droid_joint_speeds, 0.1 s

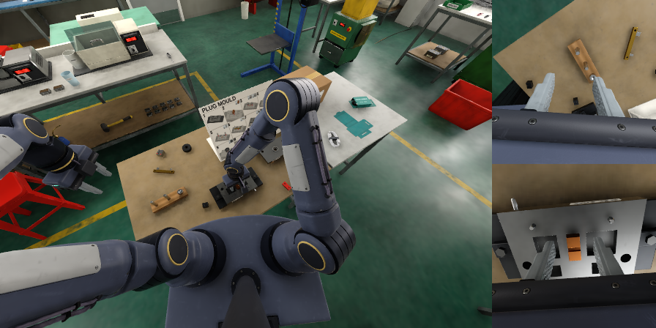R joints -30 59 2 112 -46 26 49, 350 10 49, 0 0 -100, -45 89 0, 50. L joints 12 -7 -18 110 -21 68 -122, 286 425 318, 0 0 -100, 99 -15 0, 50. Torso joints 590. Base. Camera 39 -4 787, 50 -5 -86, -9 -100 0

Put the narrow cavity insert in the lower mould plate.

[0.08, -0.24, 0.11, 0.06, 0.14, 0.21, -0.10, 0.55, -0.02, 0.23, 0.00, -0.06, 0.05, -0.15, 0.05, 0.55, 0.002, 0.000, 0.000, 0.00]
